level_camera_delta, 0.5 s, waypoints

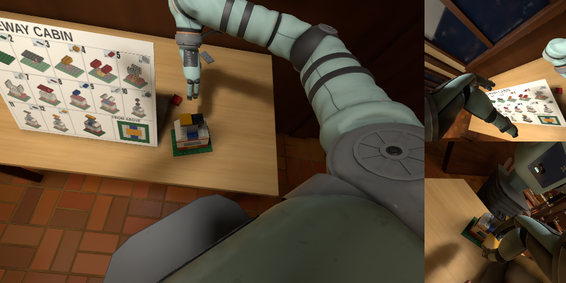R -8 423 348, 0 100 1, 3 1 -100, 27, tips 13 19 104, 17 58 105, 3 58 105. L -185 89 246, 0 100 0, 49 0 -87, 81, tips 13 10 103, 18 -89 104, 3 -90 105. Base. Head -30 55. Camera 1267, 10 91 41, 99 -11 0

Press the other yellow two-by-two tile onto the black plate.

R516474414498484499485t501515496i499491497m500494498 L500500500500500500500 B500500500 E501500
